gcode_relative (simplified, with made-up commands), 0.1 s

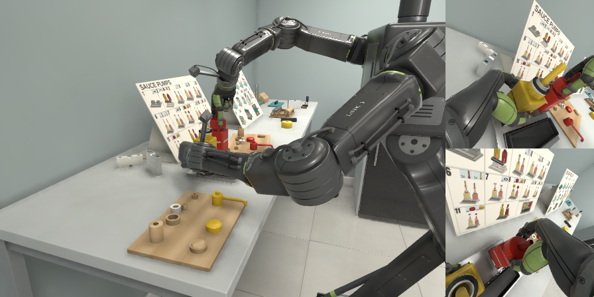R 535 -64 145, 0 0 -100, 46 -89 0, 47, tips 15 16 124, 23 78 125, 6 78 125, -10 43 56, -22 42 51. L 544 55 77, -16 -93 -32, -99 16 3, 51, tips 15 -14 124, 24 -80 125, 7 -81 126, -10 -43 56, -22 -42 51. Base. Camera 232 896 372, 27 -91 -31, -96 -29 0

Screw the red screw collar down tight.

T1 G91 G1 X0.6 Y0.1 Z0.4 A-0.1 B-0.1 C0.1 S49.0
T1 M100 (thumb) -0.5 -3.6 0.0
T1 M100 (index) 0.0 2.7 0.0
T1 M100 (middle) -0.1 2.2 0.0
T2 G91 G1 X0.0 Y0.0 Z0.0 A0.0 B0.0 C0.0 S36.5
